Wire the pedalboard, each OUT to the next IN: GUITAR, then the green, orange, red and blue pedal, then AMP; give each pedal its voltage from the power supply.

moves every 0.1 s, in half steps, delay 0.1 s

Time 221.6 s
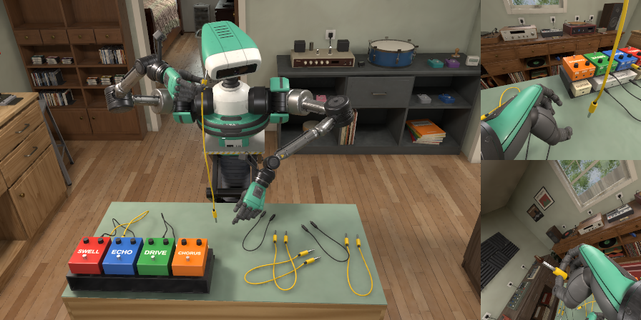C532 R476603517597525495495500400003t518533607i520557608m507545563r490543556l478542551e385643595 L492722516443582503506500600031t515485624i515421625m507457574r490460566l479461560e590656583

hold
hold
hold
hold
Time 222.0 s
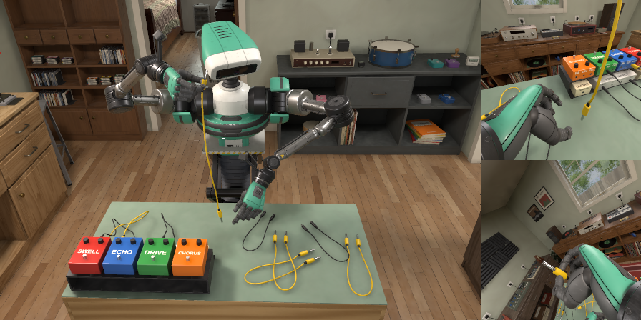C532 R476603517597525495495500400003t518533607i520557608m507545563r490543556l478542551e385643595 L492722516443582503506500600031t515485624i515421625m507457574r490460566l479461560e590656583

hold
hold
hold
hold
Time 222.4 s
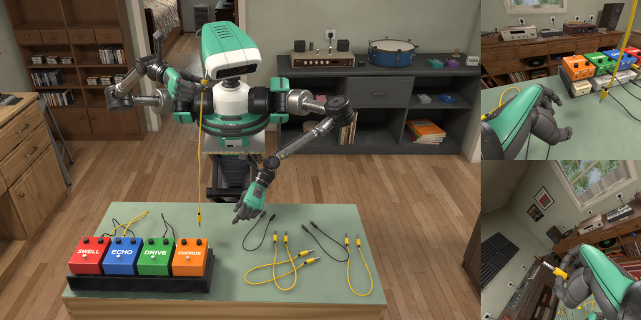C532 R476603517597525495495500400003t518533607i520557608m507545563r490543556l478542551e385643595 L492722516443582503506500600031t515485624i515421625m507457574r490460566l479461560e590656583

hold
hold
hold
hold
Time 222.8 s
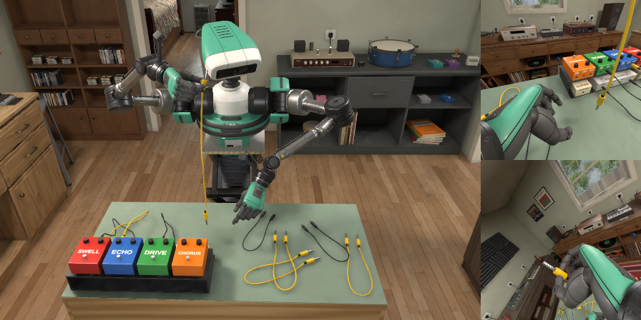C532 R476603517597525495495500400003t518533607i520557608m507545563r490543556l478542551e385643595 L492722516443582503506500600031t515485624i515421625m507457574r490460566l479461560e590656583

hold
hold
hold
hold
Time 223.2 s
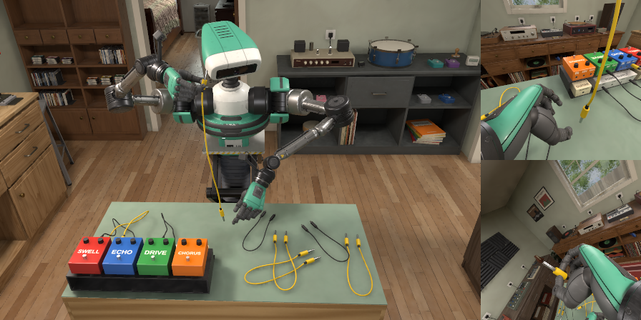C532 R476603517597525495495500400003t518533607i520557608m507545563r490543556l478542551e385643595 L492722516443582503506500600031t515485624i515421625m507457574r490460566l479461560e590656583

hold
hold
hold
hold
